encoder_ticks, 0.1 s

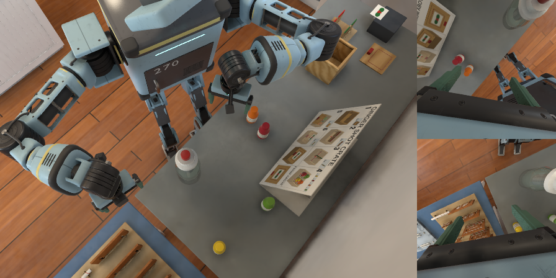R joints 104 62 -74 104 -85 106 33, 441 -357 291, 0 0 -100, -16 99 0, 108. L joints 112 26 -78 120 105 -100 49, 329 66 303, 0 0 -100, -73 -68 0, 108. Torso joints 495. Base. Camera 720 -220 1219, -32 17 -93, 47 88 0
3231,2757,1210,3229,1079,3260,2426,108,3319,2339,1164,3408,3241,914,2608,108,495,0,0,2048

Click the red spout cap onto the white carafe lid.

done
